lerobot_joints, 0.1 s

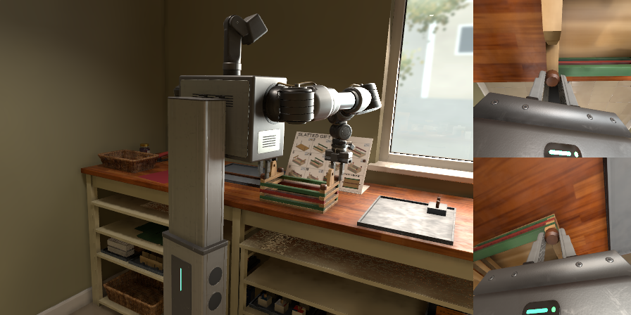R joints 94 12 -113 73 -70 11 -30, 601 -145 121, 0 0 -100, 4 -100 0, 27. L joints 99 10 -115 126 -66 -6 20, 375 96 122, 0 0 -100, -5 -100 0, 27. Torso joints 875. Base. Camera -904 -900 515, 73 66 -19, 68 -74 3
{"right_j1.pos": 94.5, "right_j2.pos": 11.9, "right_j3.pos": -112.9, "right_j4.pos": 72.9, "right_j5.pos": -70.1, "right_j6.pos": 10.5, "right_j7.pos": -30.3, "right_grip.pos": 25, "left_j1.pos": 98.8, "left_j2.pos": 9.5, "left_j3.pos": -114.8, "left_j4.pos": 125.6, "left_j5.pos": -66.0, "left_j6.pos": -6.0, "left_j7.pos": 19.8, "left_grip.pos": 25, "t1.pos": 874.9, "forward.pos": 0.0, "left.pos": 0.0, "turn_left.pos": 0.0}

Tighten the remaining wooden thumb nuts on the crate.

{"right_j1.pos": 94.4, "right_j2.pos": 12.1, "right_j3.pos": -112.2, "right_j4.pos": 73.1, "right_j5.pos": -70.7, "right_j6.pos": 10.2, "right_j7.pos": 2.7, "right_grip.pos": 0, "left_j1.pos": 99.9, "left_j2.pos": 8.9, "left_j3.pos": -116.0, "left_j4.pos": 125.5, "left_j5.pos": -64.5, "left_j6.pos": -5.7, "left_j7.pos": -13.1, "left_grip.pos": 0, "t1.pos": 873.7, "forward.pos": 0.0, "left.pos": 0.0, "turn_left.pos": 0.0}
